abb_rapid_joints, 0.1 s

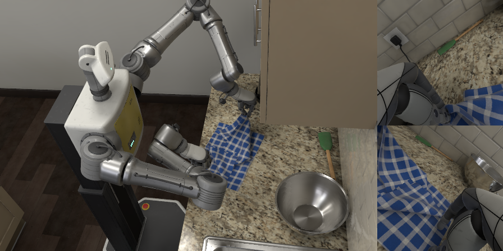R joints 76 19 -107 142 32 -112 145, 369 28 62, 2 1 -100, 100 -6 2, 18, tips 15 26 134, 16 74 135, 7 47 80, -11 43 71. L joints 95 76 -111 123 -133 53 -86, 543 294 110, 0 0 -100, -99 -13 0, 0, tips 17 -40 136, 18 -55 136, 7 -48 68, -11 -47 60. Torso joints 821. Camera 660 -923 1409, -21 64 -74, 98 18 -13
T_ROB_R: MoveAbsJ [76.0,19.3,-106.7,142.5,32.2,-112.4,144.6], vmax, fine, tool0;
T_ROB_R: g_MoveTo 18.5;
T_ROB_R: Set_thumb [14.5,26.0,134.4];
T_ROB_R: Set_index [16.3,74.5,135.3];
T_ROB_R: Set_middle [6.9,46.8,80.3];
T_ROB_R: Set_ring [-10.7,43.3,71.2];
T_ROB_L: MoveAbsJ [94.8,76.4,-110.5,122.8,-133.0,53.5,-86.3], vmax, fine, tool0;
T_ROB_L: g_MoveTo 0.0;
T_ROB_L: Set_thumb [16.7,-40.2,135.9];
T_ROB_L: Set_index [17.9,-55.5,135.6];
T_ROB_L: Set_middle [6.7,-48.3,68.1];
T_ROB_L: Set_ring [-10.7,-47.1,59.9];
Set_torso [820.7];

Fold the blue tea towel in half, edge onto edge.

T_ROB_R: MoveAbsJ [75.0,18.7,-108.0,142.8,31.5,-113.4,145.4], vmax, fine, tool0;
T_ROB_R: Set_thumb [14.6,26.1,134.0];
T_ROB_R: Set_index [16.5,75.1,135.3];
T_ROB_R: Set_middle [6.9,46.8,80.6];
T_ROB_R: Set_ring [-10.8,43.7,71.3];
T_ROB_L: g_MoveTo 0.3;
T_ROB_L: Set_thumb [18.6,-54.7,131.7];
T_ROB_L: Set_index [19.9,-43.5,131.6];
T_ROB_L: Set_middle [6.6,-47.6,68.7];
